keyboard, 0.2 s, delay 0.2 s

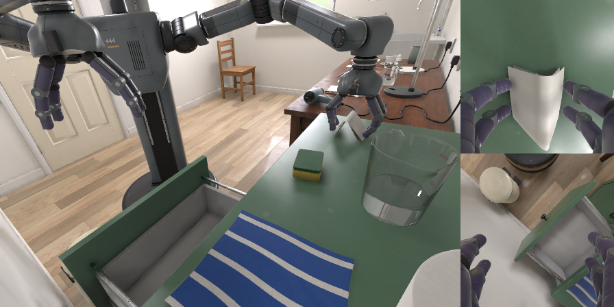R -296 153 458, 0 100 0, 99 0 16, 151, tips 22 -87 176, 22 87 176, -22 87 176, -22 -87 176. L 361 333 669, 0 100 0, -79 0 62, 77, tips 22 48 176, 22 -48 176, -22 -51 176, -22 51 175. Camera 1160, -4 52 86, 100 8 0

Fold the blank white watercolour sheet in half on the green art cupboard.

L> r2 x2 thumb 0 -3 0 index 0 2 0 middle 0 3 0 ring 0 -2 0
